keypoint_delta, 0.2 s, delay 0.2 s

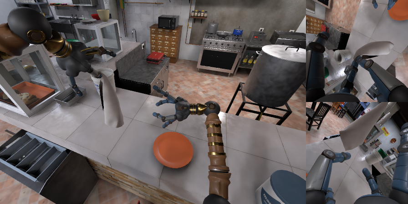R 21 530 560, -95 20 22, 23 0 97, 60, tips 0 -40 179, 146 0 157, 0 40 179, -145 0 159. L -256 297 548, 17 79 59, 75 28 -60, 0, tips 0 10 183, 115 0 177, 0 -6 182, -116 0 177. Camera 771, 0 65 76, 100 1 0

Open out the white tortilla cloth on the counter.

R500500500499500496501500504t500500500i500500500m500501500r499500499 L500500500503501497496499503t500480489m501524487
